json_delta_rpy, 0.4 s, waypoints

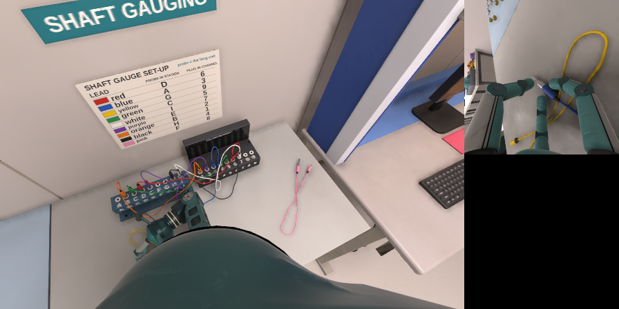R 289 256 887, -41 65 -64, 34 -54 -77, 30, tips 0 -24 152, 20 12 152, -20 12 153. Base. Camera 100 -13 1706, 55 -11 -83, -20 -98 0

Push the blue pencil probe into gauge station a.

{"arm": {"position": {"x": 1.3, "y": -3.0, "z": -10.0}, "rotation": {"roll": -0.1, "pitch": -0.1, "yaw": -0.1}, "grip": 0.20, "index": {"index_x": 0.2, "index_y": -0.1, "index_z": 0.0}, "middle": {"middle_x": -0.1, "middle_y": -0.1, "middle_z": 0.0}}, "base": {"forward": 0.1, "left": 0.0, "turn_left": 0.0}}
